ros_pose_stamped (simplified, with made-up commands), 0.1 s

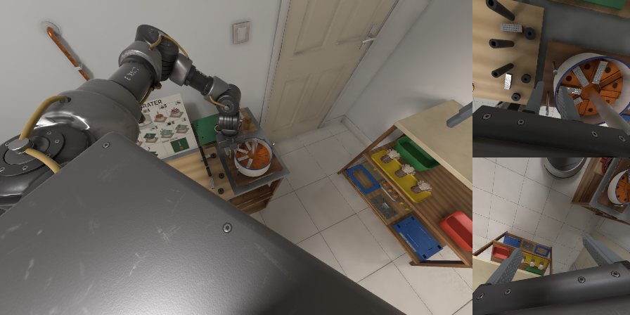R 577 -290 537, 0 0 -100, 0 100 0, 110. L 460 285 148, 1 0 -100, 78 -62 1, 28. Base. Head 32 59. Camera 107 36 812, 43 27 -86, 53 -85 0
right_pose: {position: {x: 0.5766, y: -0.2902, z: 0.5366}, orientation: {x: 0.000, y: -1.000, z: 0.000, w: 0.000}}
right_gripper: {position: 0.1100}
left_pose: {position: {x: 0.4597, y: 0.2850, z: 0.1477}, orientation: {x: 0.900, y: 0.435, z: 0.003, w: 0.002}}
left_gripper: {position: 0.0281}
base: {forward: 0.0000, left: 0.0000, turn_left: 0.000}
head: {pan: 0.560, tilt: 1.033}

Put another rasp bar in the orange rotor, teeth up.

right_pose: {position: {x: 0.5769, y: -0.2904, z: 0.5366}, orientation: {x: 0.000, y: -1.000, z: 0.000, w: 0.000}}
left_pose: {position: {x: 0.4007, y: 0.2986, z: 0.1295}, orientation: {x: 0.908, y: 0.419, z: -0.002, w: -0.002}}
base: {forward: 0.0001, left: 0.0001, turn_left: 0.000}
head: {pan: 0.558, tilt: 1.033}
